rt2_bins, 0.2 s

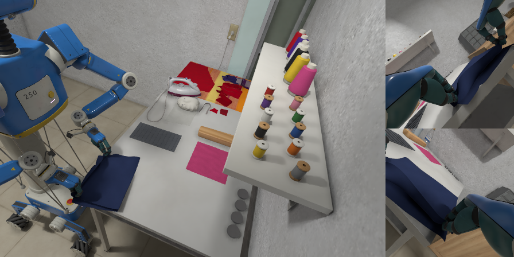R 374 -186 29, 19 2 -98, 98 8 19, 0, tips 15 39 125, 21 48 125, 5 50 126. L 361 43 27, 55 -19 -82, -78 23 -58, 0, tips 15 -39 125, 20 -50 125, 5 -51 125. Base. Camera 844 -542 917, -10 73 -68, 94 29 16

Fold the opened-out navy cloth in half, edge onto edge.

0 128 129 128 129 127 136 255 128 128 128 128 128 128 128 128 128 128 128 128 126 121 98 255 128 128 128 128 128 128 128 128 128 128 128 128
